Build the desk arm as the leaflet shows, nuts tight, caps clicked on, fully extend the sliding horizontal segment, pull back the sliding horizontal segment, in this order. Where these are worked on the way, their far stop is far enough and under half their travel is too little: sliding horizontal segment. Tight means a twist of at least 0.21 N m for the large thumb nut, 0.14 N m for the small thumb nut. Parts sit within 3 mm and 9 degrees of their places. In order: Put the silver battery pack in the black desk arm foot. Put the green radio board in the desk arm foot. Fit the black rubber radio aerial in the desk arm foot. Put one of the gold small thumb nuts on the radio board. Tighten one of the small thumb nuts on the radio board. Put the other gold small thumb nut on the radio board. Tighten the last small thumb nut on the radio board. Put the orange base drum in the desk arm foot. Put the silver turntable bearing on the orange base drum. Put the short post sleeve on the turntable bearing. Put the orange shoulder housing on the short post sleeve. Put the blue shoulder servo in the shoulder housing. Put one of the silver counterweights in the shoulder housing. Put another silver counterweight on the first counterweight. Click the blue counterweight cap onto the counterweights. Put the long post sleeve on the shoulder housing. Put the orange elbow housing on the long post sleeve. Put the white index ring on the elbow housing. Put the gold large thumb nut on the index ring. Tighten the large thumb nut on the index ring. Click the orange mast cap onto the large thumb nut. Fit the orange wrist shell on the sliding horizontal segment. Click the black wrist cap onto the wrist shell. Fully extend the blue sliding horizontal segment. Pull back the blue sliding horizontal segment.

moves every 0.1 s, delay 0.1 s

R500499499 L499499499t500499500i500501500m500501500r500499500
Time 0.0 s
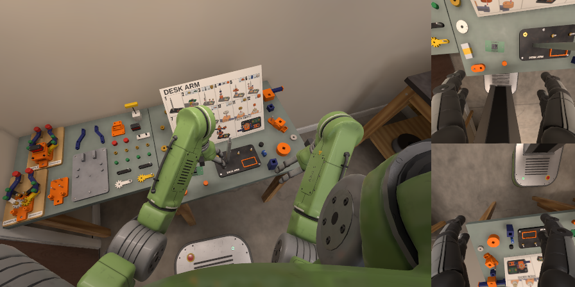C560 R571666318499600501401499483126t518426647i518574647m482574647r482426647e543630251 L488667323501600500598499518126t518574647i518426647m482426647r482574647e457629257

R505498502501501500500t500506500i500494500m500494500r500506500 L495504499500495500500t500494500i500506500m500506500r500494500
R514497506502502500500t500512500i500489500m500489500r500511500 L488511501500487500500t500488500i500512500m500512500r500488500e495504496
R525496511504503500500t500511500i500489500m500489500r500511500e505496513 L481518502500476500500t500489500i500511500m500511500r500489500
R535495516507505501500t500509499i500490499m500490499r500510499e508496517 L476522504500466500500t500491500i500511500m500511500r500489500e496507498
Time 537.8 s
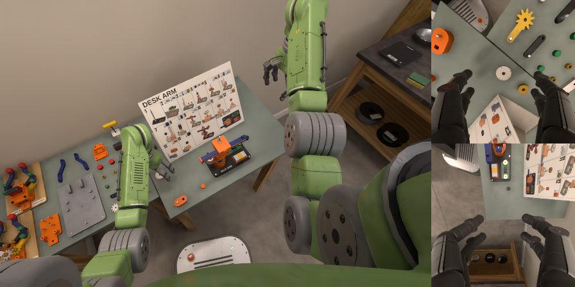C560 R554633381502600502452499587066t519459646i518541647m482541646r482459646e548592307 L439701335499600501407499538123t518569648i518430648m482430648r482570648e447640256

Li500498499
Lt500499500
Lt500499501m500499500
L500502499t500492501i500505500m500505500r500495500
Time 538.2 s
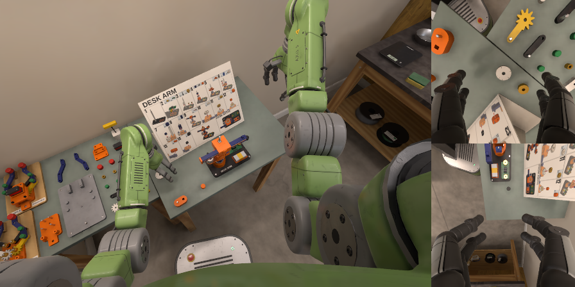C560 R554633381502600502452499587066t519459646i518541647m482541646r482459646e548592307 L439701335499600501407499538126t518574646i518426647m482427647r482574647e447640256

L500507499t500487500i500511500m500511500r500489500
L500511499i500511499m500511499r500489499
L499512499t500492499i500510499m500510499r500490499
L499511500t500495500i500511500m500511500r500490500
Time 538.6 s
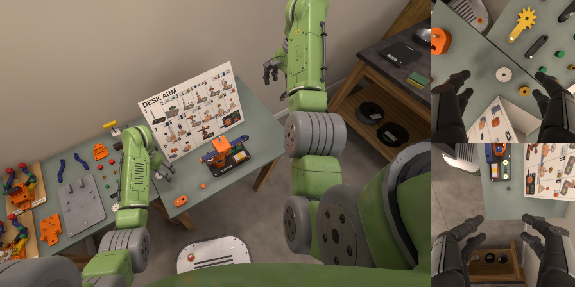C560 R554633381502600502452499587066t519459646i518541647m482541646r482459646e548592307 L439704335499600501407499538107t518561647i518438647m482438647r482562647e446640256

L499511500t500495500i500512500m500512500r500488500
L499511500t500495500i500512500m500512500r500488500
L499512499t500493500i500512497m500512497r500489498
L500513499t500492500i500512491m500512491r500488492
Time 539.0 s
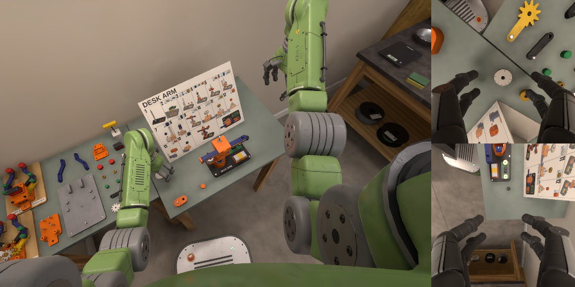C560 R554633381502600502452499587066t519459646i518541647m482541646r482459646e548592307 L438709335499600501407499538086t518554647i518452646m482452646r482548647e446641257

L500515499t500492500i500513486m500513486r500488487
L500517498t500491497i500510488m500509488r500489487
L500516499t500491492i500504493m500503493r500497493
L500512499t500491489i500501497m500501497r500498496
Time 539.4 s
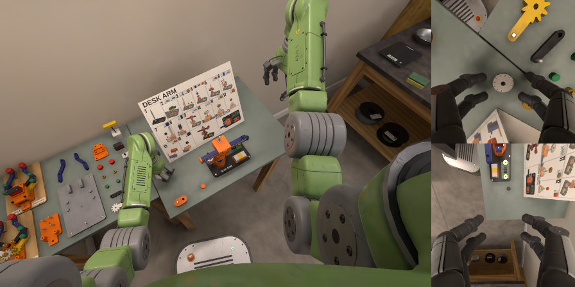C560 R554633381502600502452499587066t519459646i518541647m482541646r482459646e548592307 L438715335499600501407499538059t518543645i518468632m482468632r482532633e446641258

L501509498t500490489i500500499
Lt500493495
Lt500496497
Lt500497497
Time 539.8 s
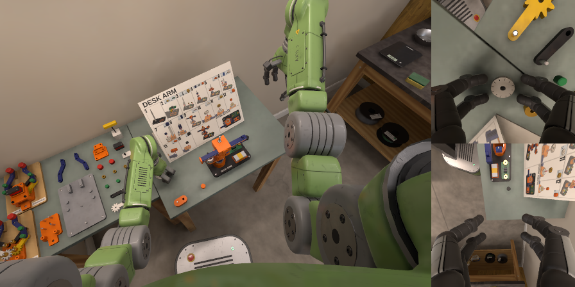C560 R554633381502600502452499587066t519459646i518541647m482541646r482459646e548592307 L438718335499600501407498538049t518534633i518469631m482468631r482531631e446641258

Lt500498502i500505499m500505499r500496499
Lt500495501i500509497m500510497r500491497
L500499499500500500500t500501500i500499500m500499500r500501500
Lt500500497m500496501
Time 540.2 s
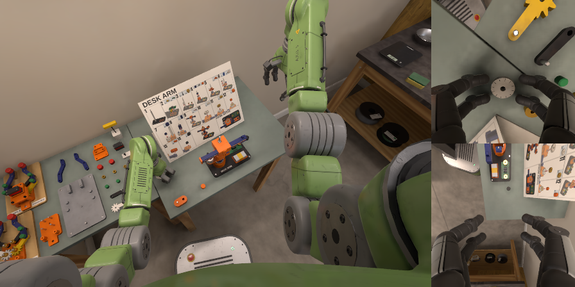C560 R554633381502600502452499587066t519459646i518541647m482541646r482459646e548592307 L438718335499600501407499538040t518530633i518474629m482475629r482526629e446641258

hold
hold
L500499499
hold
L500503498
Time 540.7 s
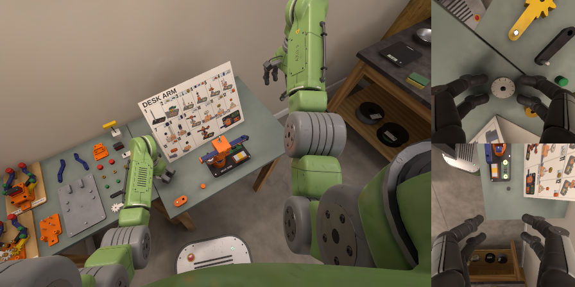C560 R554633381502600502452499587066t519459646i518541647m482541646r482459646e548592307 L438718335499600501407499538046t518531631i518469630m482469630r482531630e446641258

L500506499
L500505499
Lr500500501
Lm500499501
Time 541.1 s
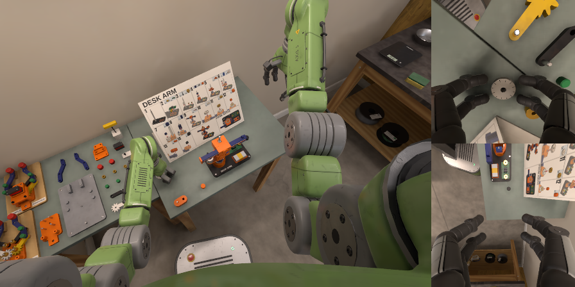C560 R554633382502600502452499587066t519459646i518541647m482541646r482459646e548592307 L438719335499600501407499538046t518531630i518469630m482469630r482531630e446641259

hold
Lt500496500i500502501m500502501r500498501
Lt500494500i500504501m500504501r500496501
Lr500496501
Li500504501m500505501r500495501
Lt500498501i500504501m500505501r500495501
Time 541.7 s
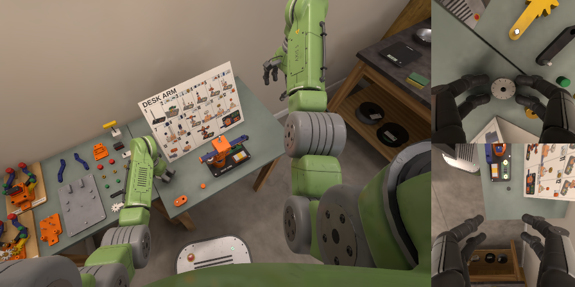C560 R554633382502600502452499587066t519459646i518541647m482541646r482459646e548592307 L438719335499600501407499538037t518525630i518472630m482472630r482528630e446641259

Lt500498500i500505500r500495500
Lm500505500r500495500
Lt500498500i500505500m500505500r500495500
Lt500498501i500504501r500495501
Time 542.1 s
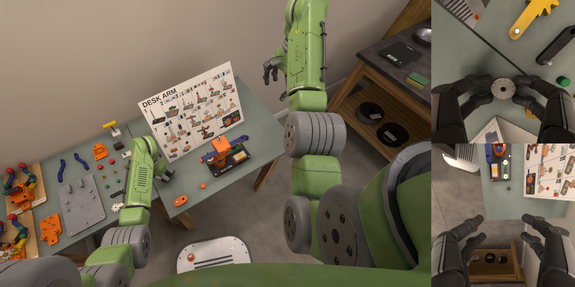C560 R554633381502600502452499587066t519459646i518541647m482541646r482459646e548592307 L438719335499600501407499538030t518523630i518477630m482478630r482522630e446641259

Lt500497501i500504501m500504501r500496501
Li500504501m500504501r500496501
Lt500496500i500499500m500505500r500501500
Lt500496500i500499500m500499500r500501500
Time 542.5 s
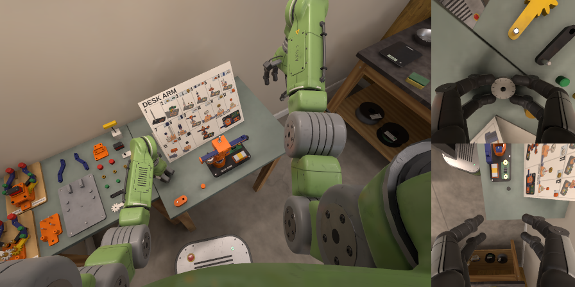C560 R554633381502600502452499587066t519459646i518541647m482541646r482459646e548592307 L438719336499600501407499538024t518521631i518480631m482482631r482519631e446641259

Lt500498499i500505498m500504498r500495498
Lt500495497i500511495m500510495r500489495
Lt500493496i500515493m500515493r500485493
L500501497t500492496m500514493
